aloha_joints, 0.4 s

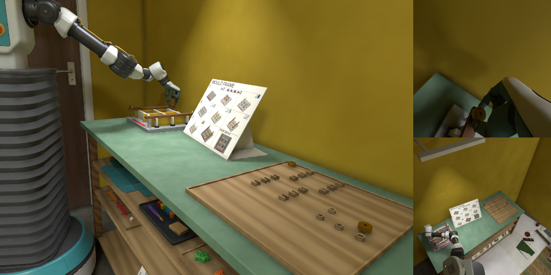R joints 3 55 73 23 -61 62, 386 -691 874, 1 0 -100, 43 -90 0, 10, tips 15 30 124, 15 65 125, 6 45 63, -10 43 56, -22 42 51. Torso joints 395. Base. Camera -1259 -631 1126, 95 -16 -27, -15 -99 5
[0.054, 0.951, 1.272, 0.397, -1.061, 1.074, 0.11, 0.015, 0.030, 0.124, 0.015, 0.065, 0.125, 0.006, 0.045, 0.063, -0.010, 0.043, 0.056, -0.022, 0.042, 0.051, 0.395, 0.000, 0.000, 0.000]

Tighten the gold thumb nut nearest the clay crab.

[0.119, 0.907, 1.241, 0.322, -1.154, 1.148, 0.00, 0.024, 0.066, 0.108, 0.022, 0.030, 0.109, 0.006, 0.045, 0.063, -0.011, 0.042, 0.056, -0.021, 0.041, 0.052, 0.395, 0.000, 0.000, 0.000]
